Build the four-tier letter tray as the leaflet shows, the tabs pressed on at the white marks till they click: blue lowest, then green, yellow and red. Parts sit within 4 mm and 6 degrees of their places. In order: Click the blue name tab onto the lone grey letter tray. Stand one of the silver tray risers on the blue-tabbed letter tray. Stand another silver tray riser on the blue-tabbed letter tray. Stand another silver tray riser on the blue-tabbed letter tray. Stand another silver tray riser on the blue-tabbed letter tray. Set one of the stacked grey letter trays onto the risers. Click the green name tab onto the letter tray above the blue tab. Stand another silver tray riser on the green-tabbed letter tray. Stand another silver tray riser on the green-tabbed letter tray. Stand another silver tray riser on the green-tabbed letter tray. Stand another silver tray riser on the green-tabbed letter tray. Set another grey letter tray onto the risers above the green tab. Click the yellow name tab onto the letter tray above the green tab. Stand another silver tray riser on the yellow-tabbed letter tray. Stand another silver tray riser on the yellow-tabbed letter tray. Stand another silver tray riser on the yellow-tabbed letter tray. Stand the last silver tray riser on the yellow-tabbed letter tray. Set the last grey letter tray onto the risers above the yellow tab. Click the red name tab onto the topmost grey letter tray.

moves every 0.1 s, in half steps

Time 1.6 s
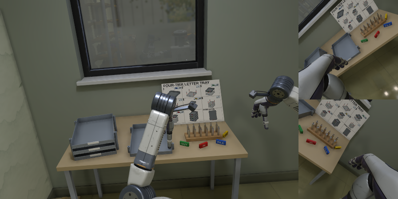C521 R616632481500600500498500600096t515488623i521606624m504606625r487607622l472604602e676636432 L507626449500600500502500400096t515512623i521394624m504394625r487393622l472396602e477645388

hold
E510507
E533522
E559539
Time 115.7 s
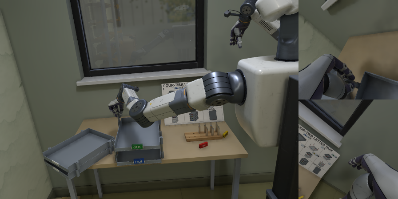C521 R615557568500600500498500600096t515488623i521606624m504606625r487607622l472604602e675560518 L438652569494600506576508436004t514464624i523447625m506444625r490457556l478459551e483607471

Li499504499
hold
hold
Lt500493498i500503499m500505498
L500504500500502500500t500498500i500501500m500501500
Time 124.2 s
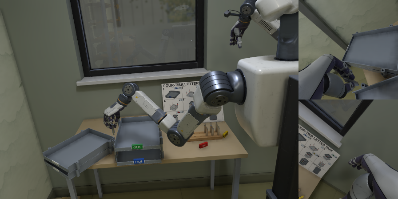C521 R615557568500600500498500600096t515488623i521606624m504606625r487607622l472604602e675560518 L438642512495600499598505517003t515463624i523446625m506443625r490457556l478458551e523638477

L490546500
L499524502499500502500
hold
hold
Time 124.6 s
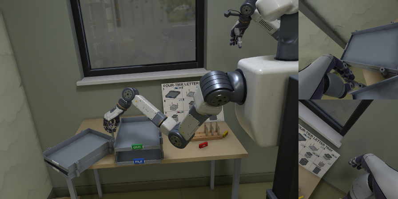C521 R615557568500600500498500600096t515488623i521606624m504606625r487607622l472604602e675560518 L438646512494600498598506517003t515463624i523446625m506443625r490457556l478458551e524640475

hold
hold
L500500500500498500500
L500504500501498498500
L500508500
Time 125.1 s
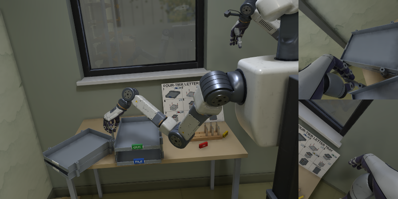C521 R615557568500600500498500600096t515488623i521606624m504606625r487607622l472604602e675560518 L438647512495600498598505518003t515463624i523446625m506443625r490457556l478458551e524640475

L500512500
L500512500
hold
L500504500
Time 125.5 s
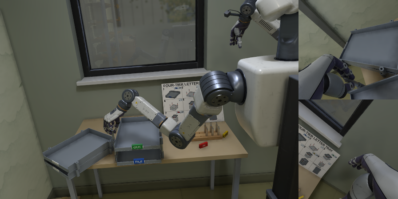C521 R615557568500600500498500600096t515488623i521606624m504606625r487607622l472604602e675560518 L438649512495600499598505518003t515463624i523446625m506443625r490457556l478458551e525640475

hold
L500504500
L500508500
L500512500
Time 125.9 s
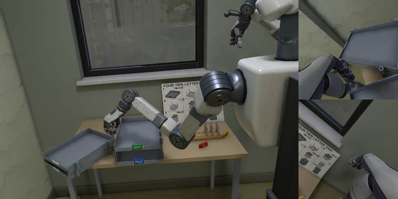C521 R615557568500600500498500600096t515488623i521606624m504606625r487607622l472604602e675560518 L438650512495600498598505518003t515463624i523446625m506443625r490457556l478458551e525640475

L500512500
L500512500
L501510498
hold
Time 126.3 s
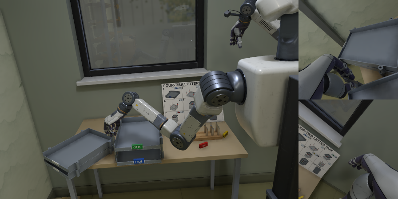C521 R615557568500600500498500600096t515488623i521606624m504606625r487607622l472604602e675560518 L438652512495600499598505518003t515463624i523446625m506443625r490457556l478458551e526641474

hold
hold
Lt500492497i499503499m500506497
Lt500497499i500501500m500502499
Lt500501500i500499500m500499500
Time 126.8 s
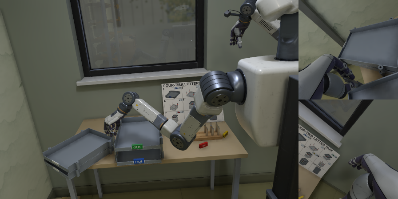C521 R615557568500600500498500600096t515488623i521606624m504606625r487607622l472604602e675560518 L438652512495600499598505518004t515463624i524445625m506442625r490457556l478458551e526641474

Lt500503500i500497500m500497500
Lt500505500i500495500m500495500
L499496502t500509500i500488500m500491500r500500503l500501504
L499472502t500507500i500490500m500494500r500501503l500501503
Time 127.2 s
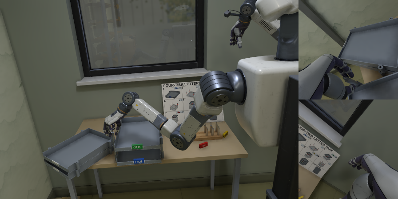C521 R615557568500600500498500600096t515488623i521606624m504606625r487607622l472604602e675560518 L438652512495600498598505518019t515470624i524437625m506435625r490458557l478459553e526641474

L502442501t500504500i500495500m500497500r500502507l501502506
L508412503r500501503l500501503
L517394504500502500500m500501500r500500502l500500503
L530388509500506500500r500500502l500500502
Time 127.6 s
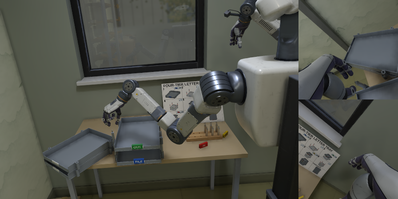C521 R615557568500600500498500600096t515488623i521606624m504606625r487607622l472604602e675560518 L440633513495600499598505517023t515473624i524434625m506434625r490459562l478460557e523637479

L542394513500508500500e499464546
L561406518500512500500r500500502e536460564
L579420524498514499500r500500502l501500501e557464565
L595440528498518499500r500500502e561478545
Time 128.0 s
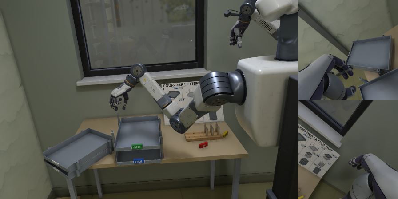C521 R615557568500600500498500600096t515488623i521606624m504606625r487607622l472604602e675560518 L453615517494600499600506508023t515473624i524434625m506434625r490459565l478461559e528629490

L603460531498520499500
L607480532500520500500r500501501
L609494533500520500500
L613508533498520499500
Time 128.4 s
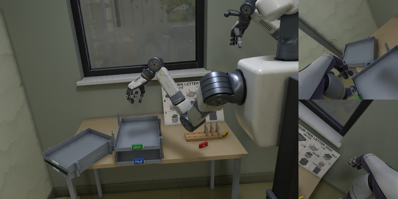C521 R615557568500600500498500600096t515488623i521606624m504606625r487607622l472604602e675560518 L475611523494600500600506494023t515473624i524434625m506434625r490460566l479461559e540630493

L612516535500520497500e554526479
L611524534501520498500e536534466
L607530532501520498500e530536460
L607536532500520497500e539532462
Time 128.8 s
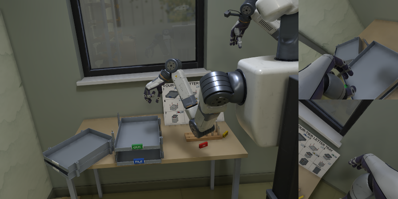C521 R615557568500600500498500600096t515488623i521606624m504606625r487607622l472604602e675560518 L497616530494600501598506480023t515473624i524434625m506434625r490460566l479461559e550636487

L607538532498520499500e545526463
L607540532498520499500e545526463
L605540532501520498500e538522463
L606540533501520498500e530520465
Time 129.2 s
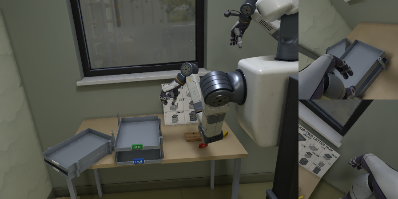C521 R615557568500600500498500600096t515488623i521606624m504606625r487607622l472604602e675560518 L516623536494600501595506469023t515473624i524434625m506434625r490460566l479461559e559641480

L605540532501520498500e523518467
L606540530500520497500e516516470
L606542530500520497500e510512475
L603546531500520500500e499512480
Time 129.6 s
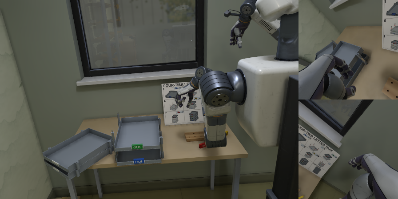C521 R615557568500600500498500600096t515488623i521606624m504606625r487607622l472604602e675560518 L538631542495600502590505456023t515473624i524434625m506434625r490460566l479461559e562644474

L602550533500520500500e487512484
L599558530501518498500e476510488
L591564527501516498500e469506495
L585574525500516497500e462506498
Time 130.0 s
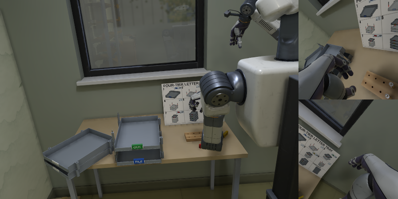C521 R615557568500600500498500600096t515488623i521606624m504606625r487607622l472604602e675560518 L558643548495600503583506445023t515473624i524434625m506434625r490460566l479461559e559646471

L574582523500516497500e464504499
L559594520500512497500e475506490
L544598514501508498500e475506487
L526586508e479506488
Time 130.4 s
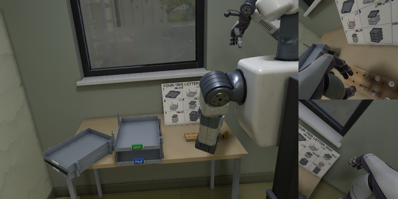C521 R615557568500600500498500600096t515488623i521606624m504606625r487607622l472604602e675560518 L572663552496600503578505438023t515473624i524434625m506434625r490460566l479461559e553647470

L509564504501502498500
L502534501
L500512500
hold
hold
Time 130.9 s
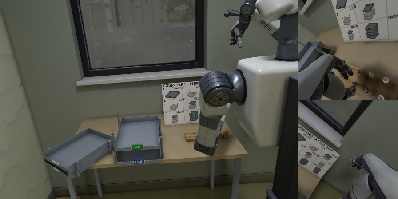C521 R615557568500600500498500600096t515488623i521606624m504606625r487607622l472604602e675560518 L573669553496600503578505437023t515473624i524434625m506434625r490460566l479461559e551648468

L500520500500502500500
L501540498t500495500i500505500m500505500
L501550498
L500544500i500505500m500505500
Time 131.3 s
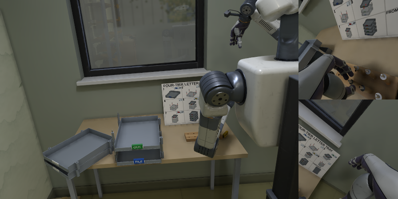C521 R615557568500600500498500600096t515488623i521606624m504606625r487607622l472604602e675560518 L573676553496600503577505437016t515469624i524438625m506438625r490460566l479461559e551649466

L500528500t500496500i500505500m500505500
Lt500496500i500505500m500505500
Lt500496500i500505500m500505500
Lt500501500i500506500m500501500
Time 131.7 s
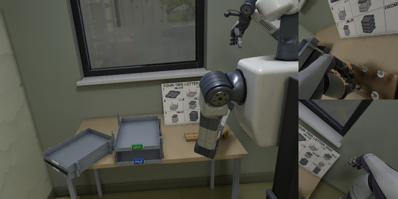C521 R615557568500600500498500600096t515488623i521606624m504606625r487607622l472604602e675560518 L573679553496600503577505436007t515466625i524444626m506443626r490460566l479461559e551650465

Li500506500
Lt501495499i499501499m500503498
Lt501489497i499501498m500505498r500499498l500500498
Lt501488497i499501498m500505498r500500497
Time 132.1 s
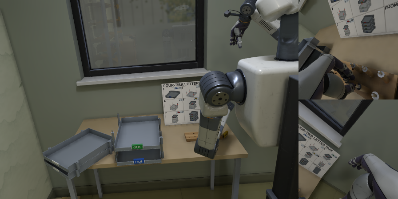C521 R615557568500600500498500600096t515488623i521606624m504606625r487607622l472604602e675560518 L573679553496600503577505436006t515466624i524447625m506443625r490460566l479461559e551650465

Lt501490497i499503499r500500497l501500497
L500486500t500492498i499504499m500506498r500500497
L497462500r500500497l501499498
L482440505r500500497l500500498
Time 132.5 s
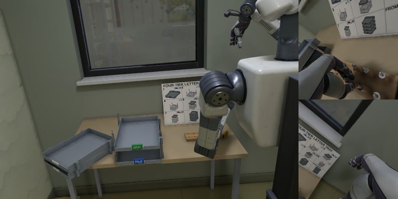C521 R615557568500600500498500600096t515488623i521606624m504606625r487607622l472604602e675560518 L572676553496600503577505436004t515464624i523447625m506443626r490460562l479460556e551649466

L455432512499500502500
L426436519i499503499r500499497l500500498e454488527
L408446523e442486523
L401456523
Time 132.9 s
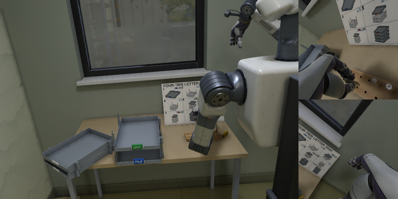C521 R615557568500600500498500600096t515488623i521606624m504606625r487607622l472604602e675560518 L562665555496600503577505436004t515464624i523447625m506443626r490459559l479460553e544647470

L400458525m500506497r500499498l500499498
L401460523
L400458525500502503500
L401460523t499491497i500502499m499506497r499499499l500499499
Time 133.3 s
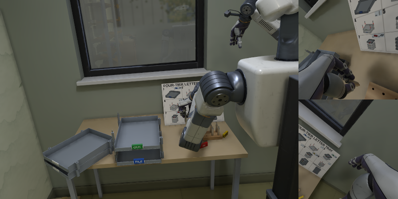C521 R615557568500600500498500600096t515488623i521606624m504606625r487607622l472604602e675560518 L539655560495600503577505436004t515465624i523447625m507443626r490458557l478459551e533644473

L400460525e442476516
L400460525e444472517
L400460525502500501500e448470515
L401464523e454470514
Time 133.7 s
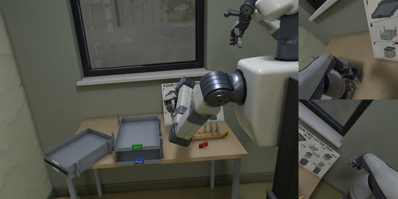C521 R615557568500600500498500600096t515488623i521606624m504606625r487607622l472604602e675560518 L519647565495600503576506436004t515464624i524446625m506443626r490458556l478458551e522639476

L402470524e455472512
L417486520
L445510512
L474522506
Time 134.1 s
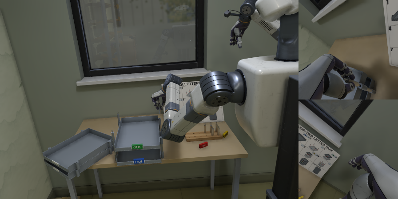C521 R615557568500600500498500600096t515488623i521606624m504606625r487607622l472604602e675560518 L504644569495600503576506436004t515464624i524446625m506443626r490458556l478458551e515634477

L492516501
hold
hold
L500500500
L500500500499500502500
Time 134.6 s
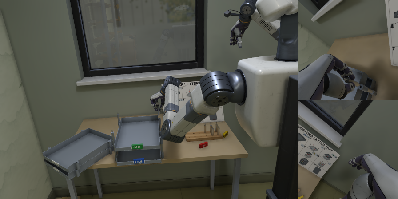C521 R615557568500600500498500600096t515488623i521606624m504606625r487607622l472604602e675560518 L502646569494600503576506436004t515464624i524446625m506443626r490458556l478458551e515635477

L500502500498500503500
L503502500495500504500
L503506500
L503508500
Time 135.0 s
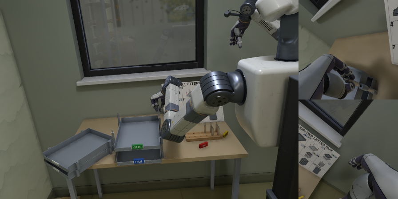C521 R615557568500600500498500600096t515488623i521606624m504606625r487607622l472604602e675560518 L502647569493600501576506436004t515464624i524446625m506443626r490458556l478458551e515635477

L500512500
L500510500
L500508500
hold
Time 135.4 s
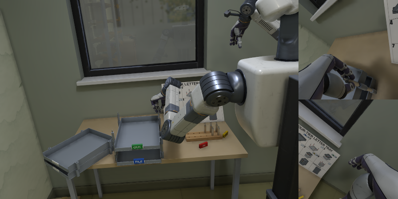C521 R615557568500600500498500600096t515488623i521606624m504606625r487607622l472604602e675560518 L502649569493600501576506436004t515464624i524446625m506443626r490458556l478458551e515635477

L500502500
L500504500
L500508500
L500512500
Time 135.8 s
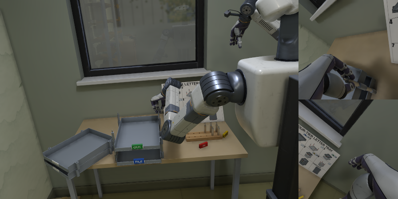C521 R615557568500600500498500600096t515488623i521606624m504606625r487607622l472604602e675560518 L502650569493600501576506436004t515464624i524446625m506443626r490458556l478458551e516635476

L500512500
L500512500
L500510500
hold
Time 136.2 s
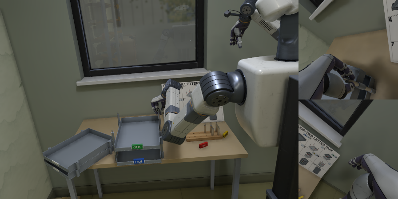C521 R615557568500600500498500600096t515488623i521606624m504606625r487607622l472604602e675560518 L502652569492600501576506436004t515464624i524446625m506443626r490458556l478458551e516636476

hold
Lt498490497m500507497r500499500
Lt498489496m500508496
L500500500t499488496i499503499
hold
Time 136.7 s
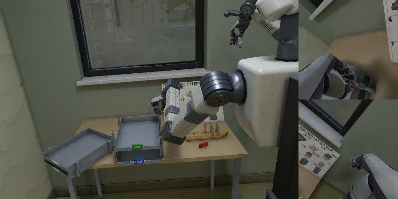C521 R615557568500600500498500600096t515488623i521606624m504606625r487607622l472604602e675560518 L502652569492600501576506436004t515464624i524446625m506443626r490457556l478458551e516636476

Lm499509496
hold
hold
hold
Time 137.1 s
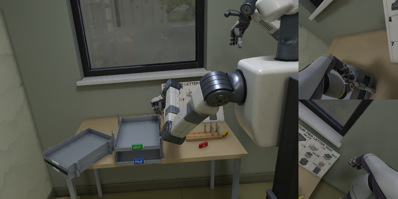C521 R615557568500600500498500600096t515488623i521606624m504606625r487607622l472604602e675560518 L502652569493600501576506436004t515464624i524447625m506443626r490457556l478458551e516636476

L498502499500502500500t499492497i500502499m500506497
Lt500498500i500501500m500501500
Lt500502500i500498500m500498500
Lt500504500i500496500m500496500
